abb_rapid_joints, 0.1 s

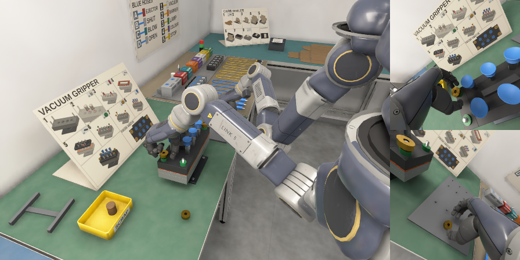R joints 12 28 52 88 13 -92 -68, 429 -462 853, 0 0 -100, 99 11 0, 37, tips 15 21 124, 24 73 125, 6 72 125, -10 41 66, -21 39 59. L joints -75 47 52 83 -53 -77 24, 498 -76 933, -1 0 -100, -99 -11 1, 36, tips 15 -21 124, 24 -72 126, 6 -72 125, -10 -41 66, -22 -39 59. Torso joints 615. Base. Camera 194 401 1411, 32 -75 -57, -92 -40 0
T_ROB_R: MoveAbsJ [11.9,28.2,52.5,88.2,12.6,-92.0,-67.7], vmax, fine, tool0;
T_ROB_R: g_MoveTo 36.6;
T_ROB_R: Set_thumb [14.8,21.1,124.1];
T_ROB_R: Set_index [23.8,73.0,124.9];
T_ROB_R: Set_middle [6.2,72.4,125.0];
T_ROB_R: Set_ring [-9.7,40.6,66.1];
T_ROB_R: Set_little [-20.9,39.4,59.3];
T_ROB_L: MoveAbsJ [-75.1,46.7,52.1,82.6,-52.6,-77.1,23.8], vmax, fine, tool0;
T_ROB_L: g_MoveTo 36.0;
T_ROB_L: Set_thumb [14.6,-21.2,124.2];
T_ROB_L: Set_index [23.8,-72.1,125.9];
T_ROB_L: Set_middle [6.4,-72.3,125.1];
T_ROB_L: Set_ring [-10.1,-40.6,65.5];
T_ROB_L: Set_little [-21.6,-39.2,58.7];
Set_torso [615.1];
Set_base [0.0,0.0,0.0];

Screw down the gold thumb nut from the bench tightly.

T_ROB_R: MoveAbsJ [11.8,28.2,52.5,88.2,12.6,-91.9,-67.6], vmax, fine, tool0;
T_ROB_R: g_MoveTo 36.5;
T_ROB_R: Set_thumb [14.5,21.2,124.8];
T_ROB_R: Set_index [23.8,72.9,124.9];
T_ROB_R: Set_middle [6.3,72.5,124.9];
T_ROB_R: Set_little [-21.1,39.5,59.1];
T_ROB_L: MoveAbsJ [-73.7,52.8,50.2,70.5,-70.3,-84.8,54.2], vmax, fine, tool0;
T_ROB_L: g_MoveTo 36.1;
T_ROB_L: Set_thumb [14.7,-20.9,124.2];
T_ROB_L: Set_index [24.3,-72.5,125.8];
T_ROB_L: Set_middle [5.9,-72.3,125.0];
T_ROB_L: Set_ring [-10.2,-40.5,65.0];
T_ROB_L: Set_little [-21.4,-39.0,59.8];
